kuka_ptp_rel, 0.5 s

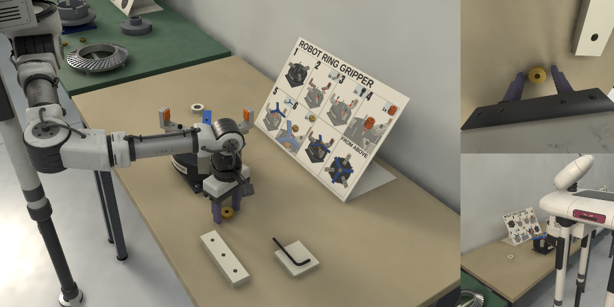R joints 107 82 -92 91 81 -88 -120, 507 -485 15, 0 -1 -100, -97 -25 1, 54. Torso joints 682. Base. Camera 102 -1162 796, 41 68 -61, 86 -52 1

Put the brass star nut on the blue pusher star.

PTP_REL {A1 -0.02, A2 -0.07, A3 -0.04, A4 -0.06, A5 -0.07, A6 0.05, A7 0.00}
GRIP(14.2)
